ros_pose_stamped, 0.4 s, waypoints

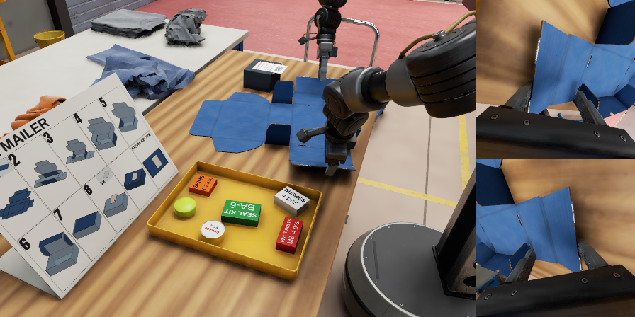R 481 -285 54, -3 45 -89, 6 -89 -45, 80. L 448 208 53, 3 -45 -89, 6 -89 46, 80. Base. Camera 526 1026 635, 16 -78 -60, -98 -20 0
right_pose: {position: {x: 0.4806, y: -0.2847, z: 0.0538}, orientation: {x: -0.972, y: -0.031, z: 0.009, w: 0.233}}
right_gripper: {position: 0.0803}
left_pose: {position: {x: 0.4477, y: 0.2081, z: 0.0532}, orientation: {x: 0.972, y: 0.035, z: 0.009, w: 0.234}}
left_gripper: {position: 0.0802}
base: {forward: 0.0000, left: 0.0000, turn_left: 0.000}

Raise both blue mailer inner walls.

right_pose: {position: {x: 0.4808, y: -0.2783, z: 0.0692}, orientation: {x: -0.963, y: -0.031, z: 0.009, w: 0.268}}
right_gripper: {position: 0.0800}
left_pose: {position: {x: 0.4477, y: 0.2023, z: 0.0684}, orientation: {x: 0.964, y: 0.034, z: 0.010, w: 0.264}}
left_gripper: {position: 0.0800}
